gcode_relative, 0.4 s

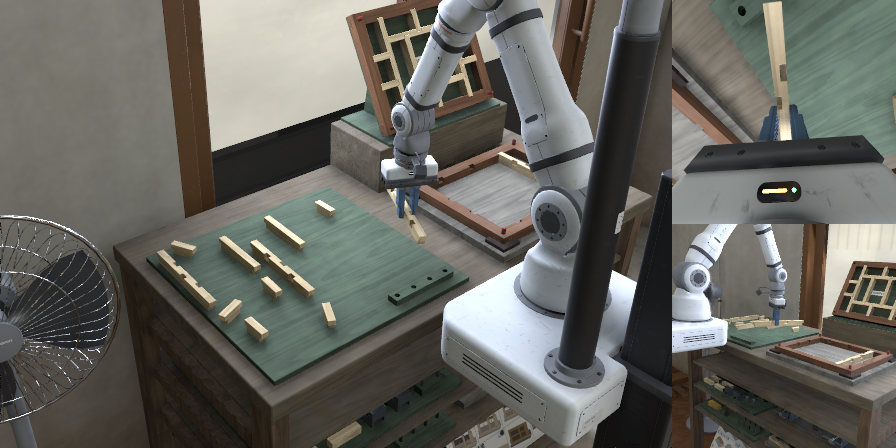R 529 -34 99, 0 0 -100, 43 90 0, 15. Camera -490 996 996, 65 -53 -54, -63 -78 1

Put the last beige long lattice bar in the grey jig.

G91 G1 X2.3 Y-22.2 Z0.5 A-0.1 B0.0 C-16.1 S0.3
